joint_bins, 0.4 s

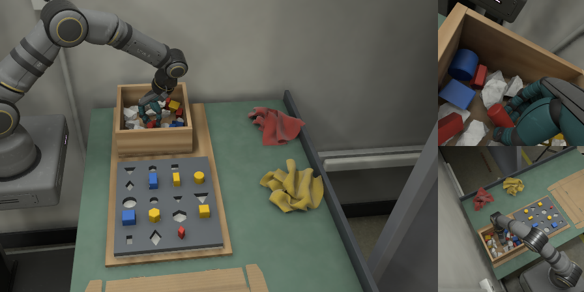R joints -26 43 -6 86 21 72 -138, 425 175 60, 14 -19 -97, -85 48 -22, 17, tips 13 24 104, 18 53 105, 4 53 106. Torso joints 505. Base. Camera 421 -851 897, 15 72 -67, 99 -16 5

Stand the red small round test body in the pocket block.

145 104 128 131 141 136 129 6 128 128 128 128 128 128 128 128 128 128 128 128 128
